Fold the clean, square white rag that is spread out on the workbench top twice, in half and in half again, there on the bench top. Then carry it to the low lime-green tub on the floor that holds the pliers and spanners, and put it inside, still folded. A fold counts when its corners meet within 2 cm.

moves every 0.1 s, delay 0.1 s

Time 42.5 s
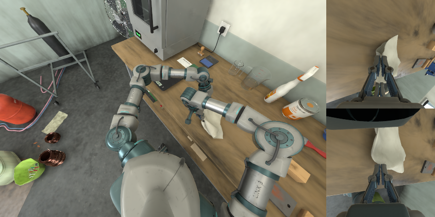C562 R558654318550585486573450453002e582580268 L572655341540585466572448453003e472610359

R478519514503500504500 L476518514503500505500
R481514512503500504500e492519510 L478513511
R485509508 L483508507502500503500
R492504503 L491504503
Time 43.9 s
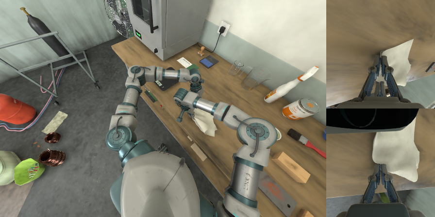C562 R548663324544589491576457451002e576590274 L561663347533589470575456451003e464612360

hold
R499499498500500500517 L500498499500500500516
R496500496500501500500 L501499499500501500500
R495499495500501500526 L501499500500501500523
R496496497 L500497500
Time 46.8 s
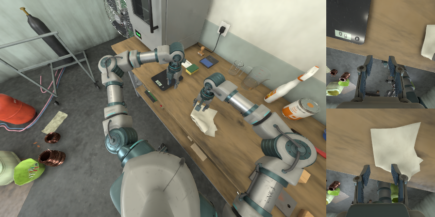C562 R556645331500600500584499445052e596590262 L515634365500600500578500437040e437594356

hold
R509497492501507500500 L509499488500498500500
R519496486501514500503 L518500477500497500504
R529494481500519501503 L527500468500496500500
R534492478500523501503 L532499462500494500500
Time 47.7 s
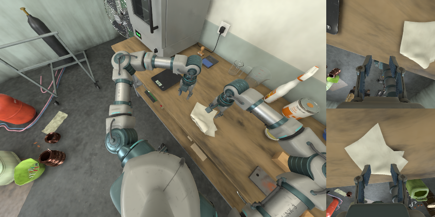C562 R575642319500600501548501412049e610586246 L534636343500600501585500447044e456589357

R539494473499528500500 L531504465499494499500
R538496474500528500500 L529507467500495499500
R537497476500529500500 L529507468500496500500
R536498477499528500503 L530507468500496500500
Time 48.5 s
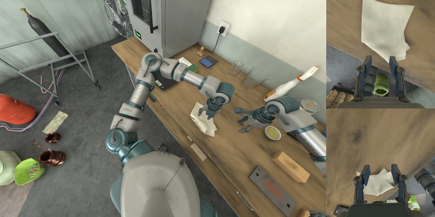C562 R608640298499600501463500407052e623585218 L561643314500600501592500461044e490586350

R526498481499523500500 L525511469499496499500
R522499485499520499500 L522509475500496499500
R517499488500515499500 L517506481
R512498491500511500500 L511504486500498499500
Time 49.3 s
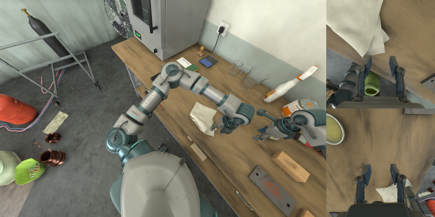C562 R623640287499600501425500434048e624586207 L576650297500600500595500469044e508588340

hold
hold
R498498500
R497498500 L498499500e501497498
Le501499499
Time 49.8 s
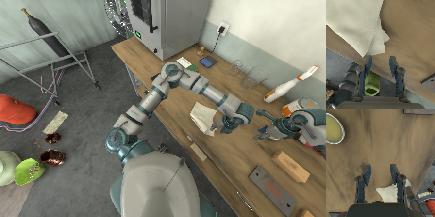C562 R623640287499600501425500433048e624586207 L576650297501600500595499469044e508588340

hold
hold
hold
L501511499500496500504
L503524498500491500500
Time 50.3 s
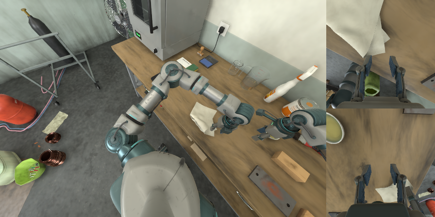C562 R623640287499600501425500433048e625586207 L576650297501600500595499469044e508588339

L500528498500490500500
L495526499500493500500
L491520499500496500500
L489513500
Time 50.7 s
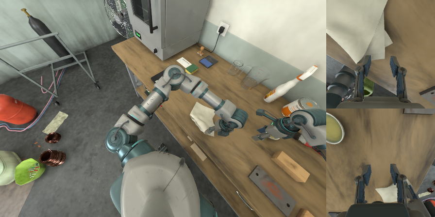C562 R623640287499600501425500433048e624586207 L576662296500600500598500480048e510593340

L492506500
L497501500500500499503
L499499500500500500503
L499499500500500500503
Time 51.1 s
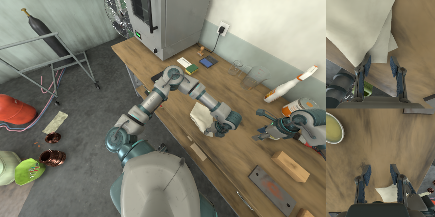C562 R623640287499600501425500433048e625586207 L574666296501600500598500482048e509595341

L498499500500501500495
hold
hold
hold
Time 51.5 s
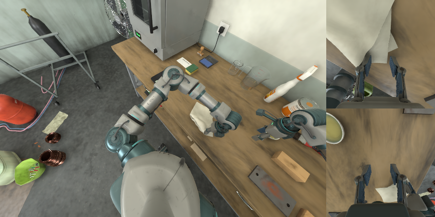C562 R623640287499600501425500433048e625586207 L574666296500600500598500481046e509595341

hold
L499500500
L499501500
L499502500
L498501499500500500491
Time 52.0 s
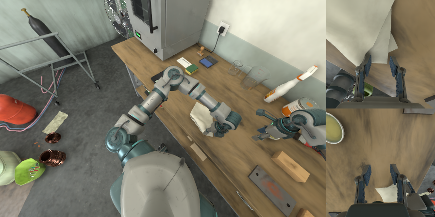C562 R623640287499600501425500433048e625586207 L574667296500600500598500481046e510595341

hold
L498499498500500499485
hold
L499500499500500500490
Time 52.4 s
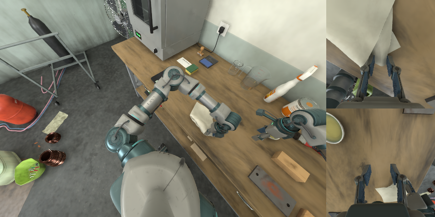C562 R623640288499600501425500433048e625586207 L573667296500600500598500481028e510595341

L499501500
L499501501500500500490
L499501502
L499501501499500499494
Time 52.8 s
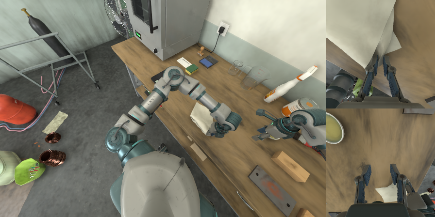C562 R623640288499600501425500433048e625586207 L574667296500600501598500481011e510595341

L499501500499500499494
L499501499
L499501498500500500500
hold
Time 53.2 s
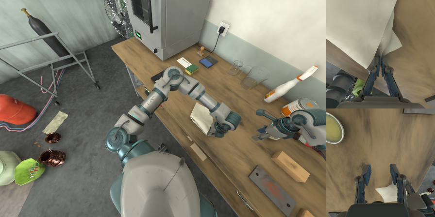C562 R623640287499600501425500433048e625586207 L574667296500600500598500481003e510596341

L499501500
hold
hold
R498498501 L499492504500501500500
R496498501499501499500 L499482507500503500500
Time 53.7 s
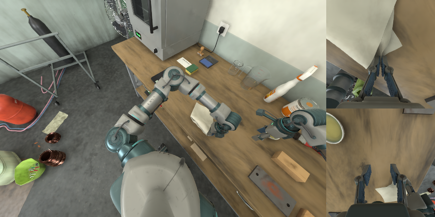C562 R623640288499600501425500433048e625586207 L574667296500600500598500481003e510596341

R491498501499503499500 L499472511500504499500
R486499502499504499500 L498467515500506499500
R483500503500505499500 L498468520500509500500
R480501503500506500500 L500471524500512500500
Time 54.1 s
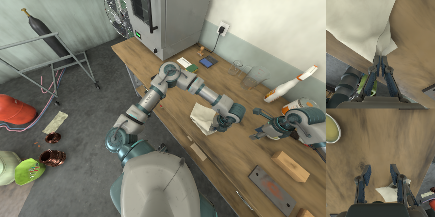C562 R619640288500600499422500437048e624585209 L574655302501600500596499473003e506591343

R481501502500506500500 L501473528500515500500
R482501502500506500500 L500474530500517500500
R480503503500505500500e497496508 L498478531500518500500
R477505505500505500500 L497482531500518500500
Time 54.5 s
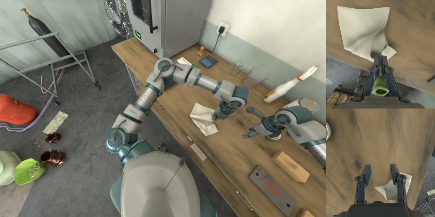C562 R611641289501600500417500444048e624584210 L574644314501600499587499451003e501588345

R474506506500506500500 L496485533501517500500
R472507507500507500500 L495488534501517500500
R470509508500508500500 L494491535501517500500
R468510509500508501500 L494494535500517500500
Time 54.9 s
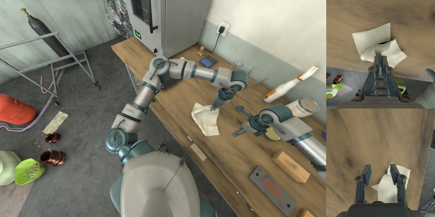C562 R600645292501600499412501453048e622582215 L573638329500600500571499430003e496588348

R467510509500507501500 L495495529500515500500
R468510508500507500500 L495496521501511500500
R471507506501506500500e492496519 L497498514501508500500
R476504505501505500500 L498499510501506500500
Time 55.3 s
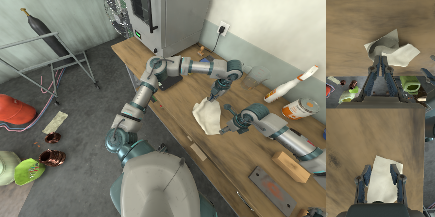C562 R587650296501600499407500463048e620582224 L572636340500600500556500417003e493589350

R486501502 L498499505
hold
hold
R500499499
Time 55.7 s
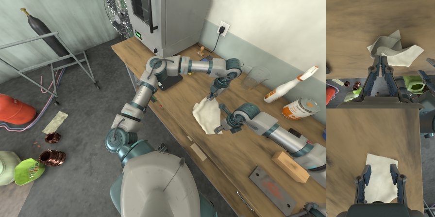C562 R582651297501600499406500466048e618581228 L572637343500600500553500415003e492590350

hold
hold
hold
R500499499
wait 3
R502503501500505500500
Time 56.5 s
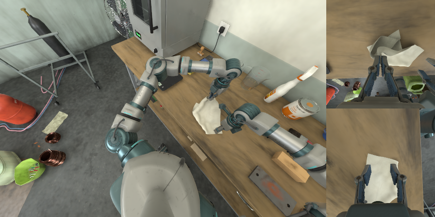C562 R582651297500600500406500466048e618581227 L572637343500600500553500415003e492590350

R505508503500510500500
R507511504500514500500
R507512504500515500500
R505515503501513500500
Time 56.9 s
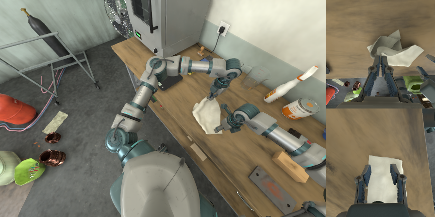C562 R585655298500600499402500479048e618582228 L572637343500600500553500415003e492590350

R504518502501511500500
R502519501500507500500
R500517500500504500500
R499510499
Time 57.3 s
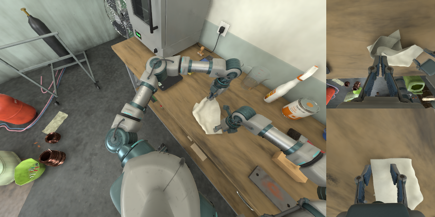C562 R587663300500600499400500496048e619586230 L572637343500600500553500415003e492590350

hold
hold
hold
R499499500
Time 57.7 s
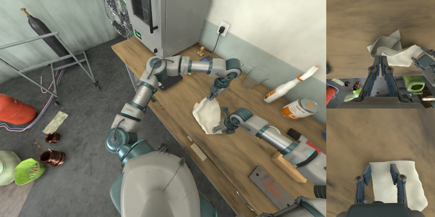C562 R587666300500600500400500497048e619588231 L572637343500600500553500415003e492590350

R499500500
R499501499
R499502499
R499502499500500500491
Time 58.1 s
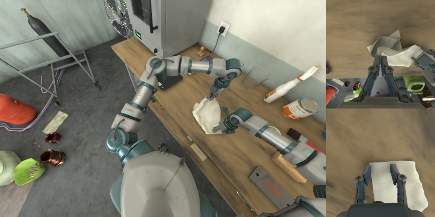C562 R587667300500600500400500497048e619588231 L572637343500600500553500415003e492590350

hold
R499500498500500500490
R500502497500500500490
R500502497500500500490
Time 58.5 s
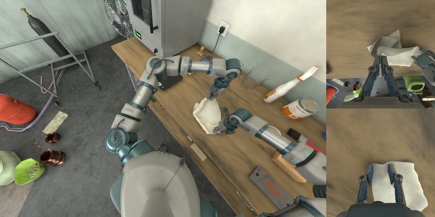C562 R587667300500600500400500497034e620588231 L572637343500600500553500415003e493590350

R500502499500500500490
R500502500500500500490
R500502500500500500490
R500502500500500500491
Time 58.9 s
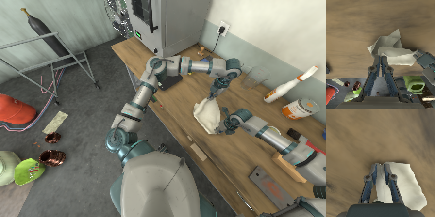C562 R587667300499600500400499497015e620588230 L572637343500600500553500415003e493590350

R499502500500500499494
R499502499
R499502497
hold
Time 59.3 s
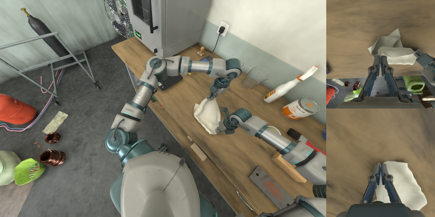C562 R587667300500600500400500497003e620588231 L572637343500600500553500415003e493590350

R500501498499500501495
hold
R499502499500500500500
hold
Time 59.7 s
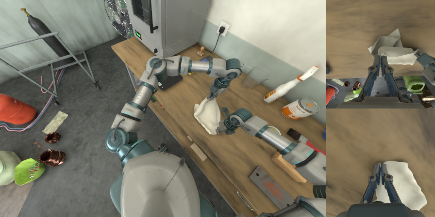C562 R587667300499600500400499497002e620588230 L572637343500600500553500415003e493590350

hold
R503492502501497499500 L499496501500503499500
R507482505502493498500 L499493503502505499500
R511471509503490496500 L498489505503506499500
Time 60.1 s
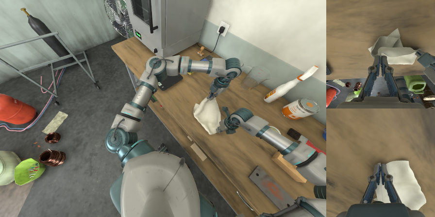C562 R588665300500600501400501494002e619588230 L572636343501600500550500414003e492590350

R514463511504489495500 L497487505504508499500
R514460511505488495500 L497486507504510498500
R513461511504487496500 L498485509504511498500
R511467510503489496500 L498482511506513498500
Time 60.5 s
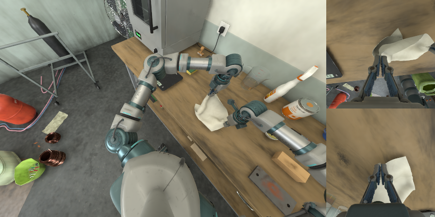C562 R594650305506599508403508477002e619583227 L571631346503600506538504408003e490588350

R510474508503492497500e496490499 L499479513507515498500
R510477508503493497500e497493500 L499479514507516498500
R512477509503492497500e498496501 L500479516507516498500
R513478510503492496500 L502480518507515498500
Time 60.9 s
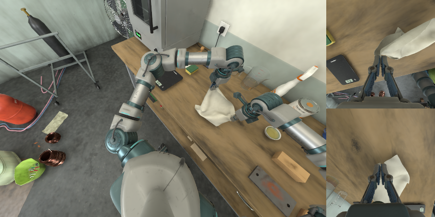C562 R599638310509599513407513465002e618578226 L571623353509599515517513402003e488584350

R513478511503493496500 L503481519508515498500
R512480512503493495500 L503482519510514499500
R512481513504493494500 L504482519511513499500
R513482513504493493500 L505483519512513499500
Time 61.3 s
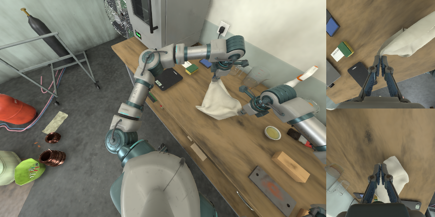C562 R605630315514597519413521455002e616577226 L573615361515596525495526403003e487581349

R516481515504492493500 L506483521512513500500
R520477522505491492500 L506484520511512500500
R525472529506489490500 L505486518509510499500
R526472531506488490500 L505488517509509499500
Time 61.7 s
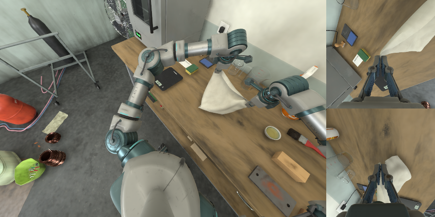C562 R614621324521594527423533446002e614575229 L576608371521591536477541412003e487579348

R525472530506489489500 L505488518509509499500
R526471529506489489500 L505487517509510499500
R526471529506488489500 L504486517509510500500
R524473526506489490500 L505487516508509500500
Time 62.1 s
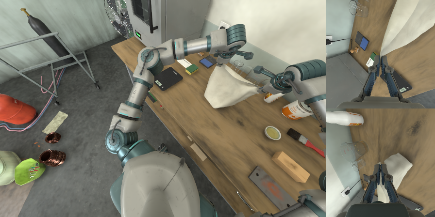C562 R626609337529588538439548437002e611574236 L579603379527585544465552422003e486578348

R520477523506491491500 L506489513507508499500
R516482519505493493500 L504491511506506499500
R512487516504494494500 L501493508505505500500
R507493508 L500495504
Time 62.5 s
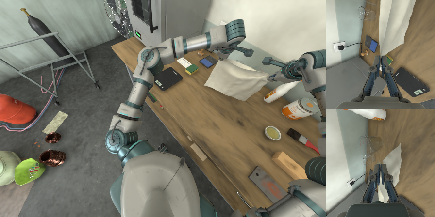C562 R634600347533581548454558433002e606575243 L581599385533581549457559432003e486578348

R501497501
R500498498
hold
hold
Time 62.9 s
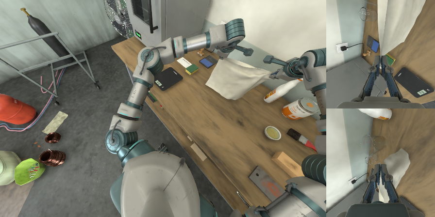C562 R636599349534580550456560433002e606576245 L581599385534580550456560433003e486578348

hold
R499499498
R499499497 L499499498
hold
